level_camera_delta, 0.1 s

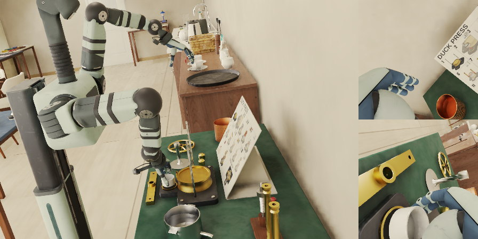R -158 705 1237, 24 97 -1, 1 1 100, 48, tips 14 9 105, 21 69 105, 5 69 105, -9 36 47. L -37 312 1586, 0 100 0, -100 0 1, 81, tips 13 10 103, 18 -89 104, 3 -89 105, -11 -90 102. Base. Camera 759, -5 34 94, 99 15 0

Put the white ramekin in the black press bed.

R500504500500500500485t501518498i499491499m500492498r500500500 L500500500 B500500500
